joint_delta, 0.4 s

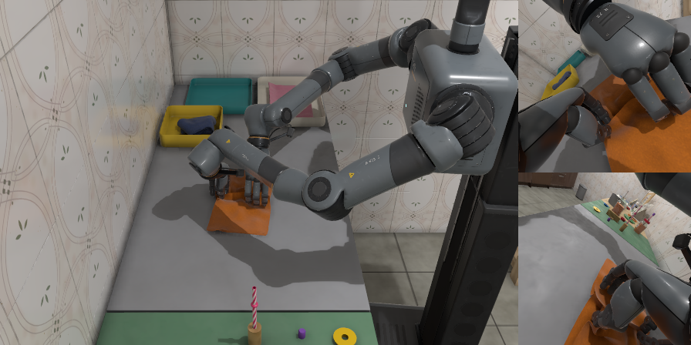R joints 41 48 -59 106 81 -55 -37, 490 -42 843, 0 0 -100, 0 100 0, 42, tips 17 17 123, 26 76 125, 6 76 124, -15 76 121. L joints 51 16 -45 63 76 -66 -53, 606 -43 836, 0 -1 -100, 0 100 -1, 0, tips 17 -42 121, 24 -56 124, 6 -57 124, -13 -52 121. Torso joints 692. Base. Camera 380 1099 1734, 8 -81 -58, -99 -10 0

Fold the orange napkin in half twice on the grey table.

R500497499495501501494499t500500500i501500500m500500500r500499500 L500499500497500501498500t503479489i499514495m500507496r500500500
